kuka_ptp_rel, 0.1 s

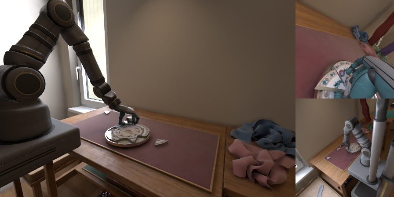R joints -7 26 -14 134 -93 31 149, 405 -141 817, 4 -9 -99, 40 -91 10, 27, tips 13 12 91, 13 67 91, 6 36 62. Torso joints 526. Base. Camera -101 -534 1096, 85 49 -22, 50 -87 1

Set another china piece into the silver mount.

PTP_REL {A1 0.23, A2 0.10, A3 -0.19, A4 -0.17, A5 -0.26, A6 -0.24, A7 -0.08}
GRIP(27.4)
